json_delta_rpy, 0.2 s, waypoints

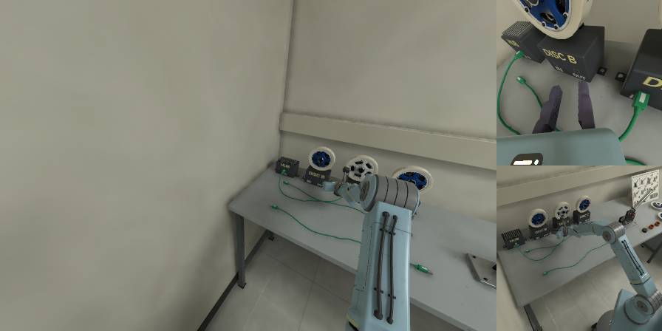R 785 -257 88, 94 5 -34, 4 -100 -4, 27. Base. Camera 30 185 625, 87 1 -50, 1 -100 0

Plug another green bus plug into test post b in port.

{"arm": {"position": {"x": 14.2, "y": 32.8, "z": -0.8}, "rotation": {"roll": -0.8, "pitch": -2.9, "yaw": 13.1}}, "base": {"forward": -0.1, "left": 0.1, "turn_left": 0.0}}
